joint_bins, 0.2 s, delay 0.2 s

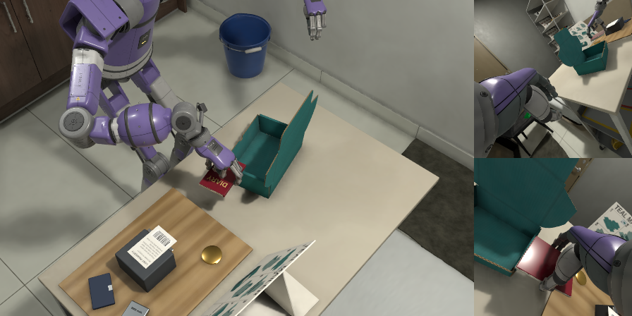R joints 78 57 -54 107 49 -69 39, 558 -243 923, 0 0 -100, 99 10 0, 80, tips 15 -2 125, 23 93 125, 6 93 125, -10 43 56. L joints 25 52 26 99 96 -75 -47, 466 384 969, 27 -26 -93, -69 62 -37, 31, tips 15 -24 125, 24 -70 125, 6 -70 125, -10 -40 66. Torso joints 426. Base. Camera 1220 -1008 2246, -39 49 -78, 80 60 -3

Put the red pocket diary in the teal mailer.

132 104 122 124 114 116 137 172 128 128 128 128 128 128 128 128 128 128 128 128 128 128 128 128 128 128 128 82 128 128 128 128 128 128 128 128 128 128 128 128 128 128 128 128
